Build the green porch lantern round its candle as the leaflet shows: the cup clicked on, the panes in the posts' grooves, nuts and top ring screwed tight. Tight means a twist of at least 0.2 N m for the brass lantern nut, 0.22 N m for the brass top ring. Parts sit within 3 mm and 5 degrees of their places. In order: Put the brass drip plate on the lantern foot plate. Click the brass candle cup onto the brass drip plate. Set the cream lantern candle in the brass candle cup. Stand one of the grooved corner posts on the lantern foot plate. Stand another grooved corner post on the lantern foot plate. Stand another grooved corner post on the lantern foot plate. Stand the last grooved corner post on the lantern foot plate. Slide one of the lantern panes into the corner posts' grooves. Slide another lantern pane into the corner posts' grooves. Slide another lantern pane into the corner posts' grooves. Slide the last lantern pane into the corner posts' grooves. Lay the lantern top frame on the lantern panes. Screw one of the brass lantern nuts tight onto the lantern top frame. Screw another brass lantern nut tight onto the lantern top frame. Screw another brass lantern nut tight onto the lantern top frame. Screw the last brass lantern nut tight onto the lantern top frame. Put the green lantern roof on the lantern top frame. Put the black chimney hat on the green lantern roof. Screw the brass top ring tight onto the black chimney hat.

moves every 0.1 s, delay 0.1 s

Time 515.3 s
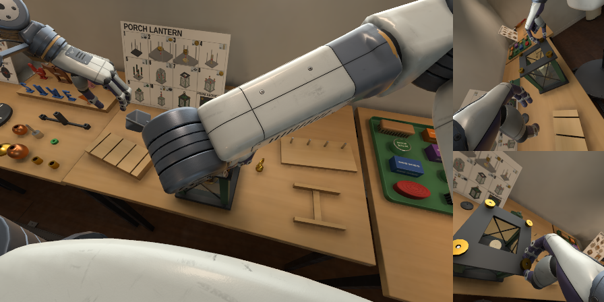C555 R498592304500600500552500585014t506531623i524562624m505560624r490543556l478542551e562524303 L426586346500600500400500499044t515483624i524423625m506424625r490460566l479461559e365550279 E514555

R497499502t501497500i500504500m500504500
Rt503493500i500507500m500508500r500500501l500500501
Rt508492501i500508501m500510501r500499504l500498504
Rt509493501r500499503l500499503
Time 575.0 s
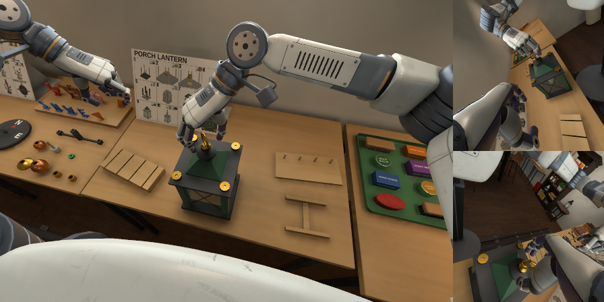C555 R487594322499600500413499451054t515512624i524581626m507581625r490541566l478539559e582550303 L426587346500600500400500499037t515489613i515418613m506457574r490460566l478461560e365550279 E514555

R501500501501446500500e450491510 Le500500500
R500500501501462500500
R500500501501483499500
hold
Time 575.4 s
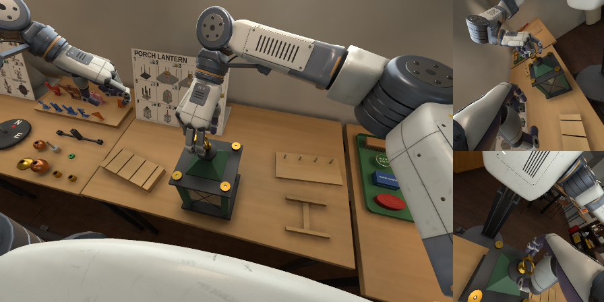C555 R487594323498600499459499409054t515512624i524581626m507581625r490541566l478539559e564550307 L426587346500600500400500499037t515489613i515418613m506457574r490460566l478461560e366550279 E514555

hold
hold
hold
R499500499500522500500t500504500i499496499m500497500e522497497
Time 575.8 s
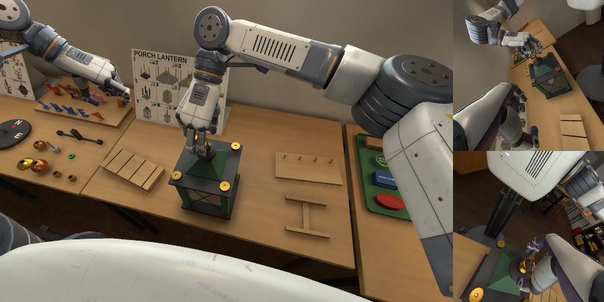C555 R487594323499600500459499409054t515512624i524581626m507581625r490541566l478539559e563550307 L426587346500600500400500499037t515489613i515418613m506457574r490460566l478461560e365550279 E514555

R499500499500544500500t500512500i499488499m500488500
R501500499500555500500t500512500i500488500e550488489
R500499498499555500500t500511500i500489500m500488500
R499499499499554501500t500510500i500491500m500495500
